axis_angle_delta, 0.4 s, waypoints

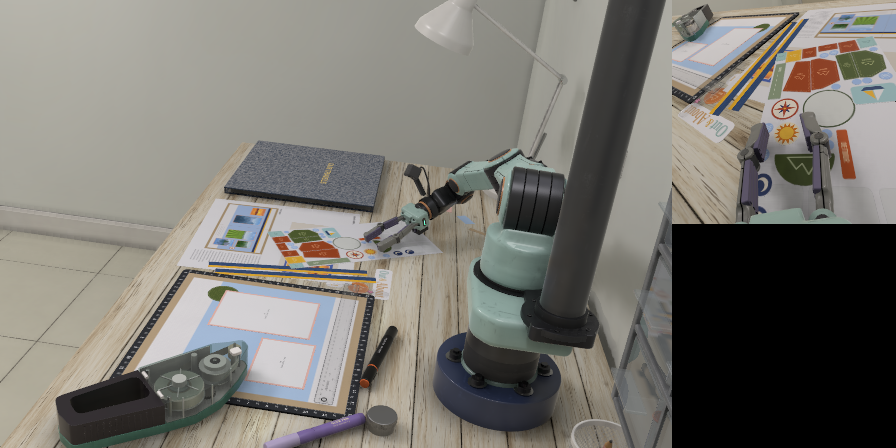R 196 -392 23, 71 61 -36, 65 -76 0, 32. Camera 157 891 637, 9 -90 -42, -99 -13 8

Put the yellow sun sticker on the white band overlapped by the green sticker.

position: 0.0 0.0 -0.6; rotation: 0.39 -0.12 -0.91 1.0
